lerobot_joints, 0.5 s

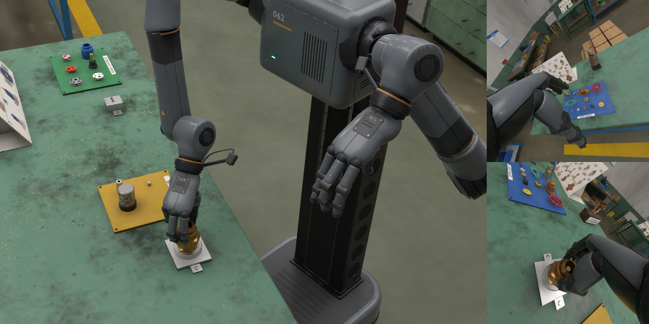R joints 116 22 -147 110 5 -28 155, 497 29 75, -1 1 -100, 90 44 0, 39, tips 17 19 123, 26 75 125, 6 74 124, -14 43 56. L joints 14 64 31 128 71 -109 26, 452 402 430, 0 0 -100, -100 0 0, 96, tips 17 13 122, 29 -106 123, 6 -107 125, -18 -107 121. Torso joints 702. Base. Camera 1122 857 1106, -54 -56 -63, -73 68 2
{"right_j1.pos": 116.2, "right_j2.pos": 21.6, "right_j3.pos": -146.7, "right_j4.pos": 109.5, "right_j5.pos": 5.2, "right_j6.pos": -27.7, "right_j7.pos": 155.4, "right_grip.pos": 40, "right_thumb_x.pos": 16.8, "right_thumb_y.pos": 19.0, "right_thumb_z.pos": 123.3, "right_index_x.pos": 26.0, "right_index_y.pos": 74.6, "right_index_z.pos": 124.8, "right_middle_x.pos": 5.6, "right_middle_y.pos": 73.9, "right_middle_z.pos": 123.9, "right_ring_x.pos": -13.6, "right_ring_y.pos": 42.8, "right_ring_z.pos": 56.4, "left_j1.pos": 14.2, "left_j2.pos": 63.5, "left_j3.pos": 30.9, "left_j4.pos": 128.5, "left_j5.pos": 71.4, "left_j6.pos": -109.4, "left_j7.pos": 26.4, "left_grip.pos": 100, "left_thumb_x.pos": 16.8, "left_thumb_y.pos": 12.6, "left_thumb_z.pos": 122.0, "left_index_x.pos": 29.1, "left_index_y.pos": -106.0, "left_index_z.pos": 123.5, "left_middle_x.pos": 5.6, "left_middle_y.pos": -106.9, "left_middle_z.pos": 124.6, "left_ring_x.pos": -18.0, "left_ring_y.pos": -107.0, "left_ring_z.pos": 121.0, "t1.pos": 702.0, "forward.pos": 0.0, "left.pos": 0.0, "turn_left.pos": 0.0}

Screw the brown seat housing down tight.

{"right_j1.pos": 108.8, "right_j2.pos": 15.8, "right_j3.pos": -126.5, "right_j4.pos": 107.8, "right_j5.pos": 65.3, "right_j6.pos": -63.6, "right_j7.pos": 153.9, "right_grip.pos": 25, "right_thumb_x.pos": 20.2, "right_thumb_y.pos": 34.9, "right_thumb_z.pos": 120.5, "right_index_x.pos": 25.0, "right_index_y.pos": 67.2, "right_index_z.pos": 123.8, "right_middle_x.pos": 5.6, "right_middle_y.pos": 68.3, "right_middle_z.pos": 122.9, "right_ring_x.pos": -13.4, "right_ring_y.pos": 42.0, "right_ring_z.pos": 57.0, "left_j1.pos": 14.2, "left_j2.pos": 63.6, "left_j3.pos": 30.7, "left_j4.pos": 128.3, "left_j5.pos": 71.4, "left_j6.pos": -109.3, "left_j7.pos": 26.3, "left_grip.pos": 100, "left_thumb_x.pos": 16.8, "left_thumb_y.pos": 12.6, "left_thumb_z.pos": 122.0, "left_index_x.pos": 29.1, "left_index_y.pos": -106.0, "left_index_z.pos": 123.5, "left_middle_x.pos": 5.6, "left_middle_y.pos": -106.9, "left_middle_z.pos": 124.6, "left_ring_x.pos": -18.0, "left_ring_y.pos": -107.0, "left_ring_z.pos": 121.0, "t1.pos": 702.1, "forward.pos": 0.0, "left.pos": 0.0, "turn_left.pos": 0.0}
